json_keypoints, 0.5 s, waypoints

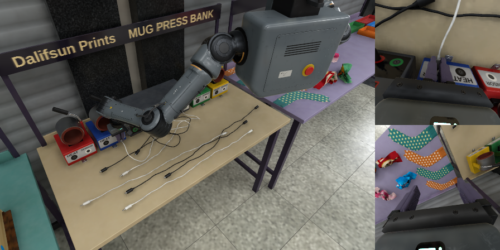R 540 -374 1342, 0 0 -100, 0 100 0, 94. L 257 661 851, 18 6 -98, -35 94 0, 11. Base. Camera -694 587 1730, 71 -22 -66, -30 -95 0
{"right": {"points": [540.2, -374.2, 1462.0, 540.2, -431.3, 1342.0, 540.2, -317.3, 1342.0]}, "left": {"points": [235.2, 653.1, 968.4, 251.8, 675.3, 850.7, 262.6, 646.4, 850.8]}, "base": [0.0, 0.0, 0.000]}

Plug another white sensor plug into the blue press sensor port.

{"right": {"points": [540.8, -374.1, 1462.3, 540.7, -431.0, 1342.3, 540.7, -317.0, 1342.3]}, "left": {"points": [248.5, 656.5, 971.6, 267.3, 674.5, 854.0, 274.3, 655.7, 853.9]}, "base": [0.3, 0.1, -0.001]}
